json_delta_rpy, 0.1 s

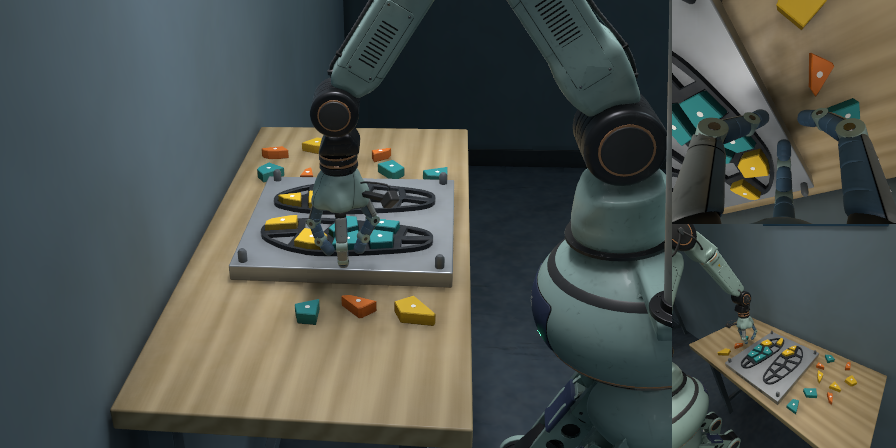R 395 11 74, -1 -1 -100, 81 58 -2, 38, tips 0 -28 146, 23 13 146, -23 13 146. Base. Camera 235 1233 784, 12 -87 -47, -99 -12 -4

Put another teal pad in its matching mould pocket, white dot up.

{"arm": {"position": {"x": 11.9, "y": 20.3, "z": -5.9}, "rotation": {"roll": 0.0, "pitch": -0.1, "yaw": -5.7}, "grip": 0.31}}
